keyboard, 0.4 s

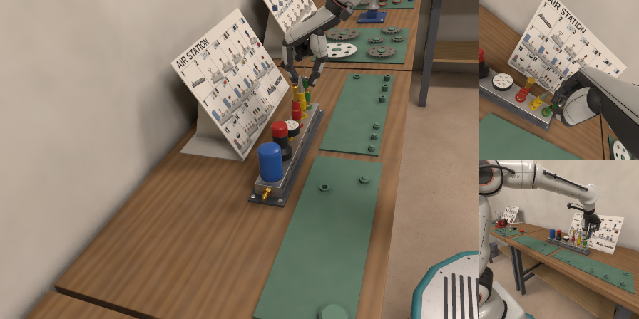R 117 477 1000, 0 100 0, -93 0 36, 9, tips 22 50 176, 34 80 177, 9 82 177, -14 61 79, -31 60 73. Base. Camera 598, -8 58 81, 99 13 0

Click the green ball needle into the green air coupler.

> f4 x9 thumb 0 3 -1 index -1 -2 0 middle 0 -2 -1
